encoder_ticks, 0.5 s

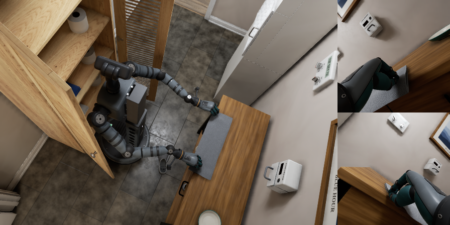R joints -48 35 -131 66 35 -21 -91, -583 -286 832, -77 -3 -64, -64 -3 77, 0, tips 15 37 123, 21 46 124, 4 53 125, -12 47 122, -27 49 109. L joints -54 16 -132 61 15 -32 -61, -602 136 833, -67 -3 -74, 74 2 -67, 0, tips 14 -45 123, 23 -51 126, 3 -49 124, -13 -47 122, -28 -49 109. Torso joints 603. Camera -346 549 2402, 4 -39 -92, -91 -39 13
1504,2451,554,2799,2449,1809,1015,0,15,37,123,21,46,124,4,53,125,-12,47,122,-27,49,109,1435,2225,543,2740,2215,1687,1352,0,14,-45,123,23,-51,126,3,-49,124,-13,-47,122,-28,-49,109,603

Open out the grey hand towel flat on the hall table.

1548,2449,504,2778,2643,1841,857,0,15,36,124,21,56,126,4,58,125,-12,58,122,-29,59,110,1435,2224,543,2737,2216,1689,1351,0,17,-59,117,20,-41,121,4,-46,123,-13,-47,122,-28,-50,109,603
